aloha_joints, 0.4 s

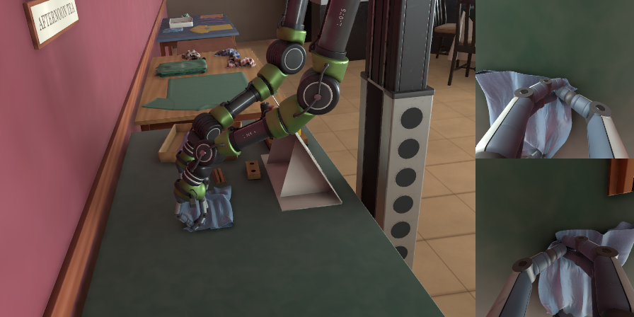R joints -20 8 57 -24 -30 -144, 510 -89 15, -2 0 -100, -100 -1 2, 0, tips 0 9 139, 12 19 144, -12 18 145. L joints -18 8 58 -24 -30 -144, 511 104 15, -2 0 -100, 100 2 -2, 0, tips 0 9 142, 12 5 144, -12 -3 143. Torso joints 840. Base. Camera 451 1231 743, -7 -90 -42, -99 11 -7
[-0.316, 0.132, 1.012, -0.425, -0.531, -2.510, 0.00, 0.000, 0.009, 0.142, 0.012, 0.005, 0.144, -0.012, -0.003, 0.143, -0.346, 0.142, 1.001, -0.421, -0.532, -2.508, 0.00, 0.000, 0.009, 0.139, 0.012, 0.019, 0.144, -0.012, 0.018, 0.145, 0.840, 0.000, 0.000, 0.000]

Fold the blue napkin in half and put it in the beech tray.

[-0.315, 0.112, 1.067, -0.401, -0.564, -2.538, 0.00, 0.000, 0.000, 0.138, 0.012, 0.014, 0.139, -0.012, 0.002, 0.141, -0.346, 0.121, 1.055, -0.406, -0.560, -2.529, 0.00, 0.000, 0.015, 0.135, 0.012, 0.010, 0.142, -0.012, 0.008, 0.142, 0.840, 0.000, 0.000, 0.000]
